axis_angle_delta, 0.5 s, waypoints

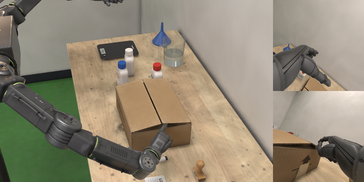R 618 -353 114, 32 71 -63, 66 31 69, 0, tips 27 65 79, 24 92 102, 4 34 53, -8 31 50, -18 31 46. L 538 51 512, 65 -67 -35, -70 -71 4, 81, tips 13 10 103, 18 -89 104, 3 -89 105, -11 -90 102, -24 -88 86. Camera 292 -1378 1117, 18 79 -59, 97 -23 -1

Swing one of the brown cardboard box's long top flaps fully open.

right position: 0.3 3.4 -3.1; rotation: 0.09 0.14 -0.99 0.4; thumb: 0.0 0.0 0.1; index: 0.0 0.1 0.0; middle: 0.0 0.0 0.0; little: 0.0 0.0 0.0
left position: 0.0 0.0 0.0; rotation: -0.93 -0.33 -0.15 0.1
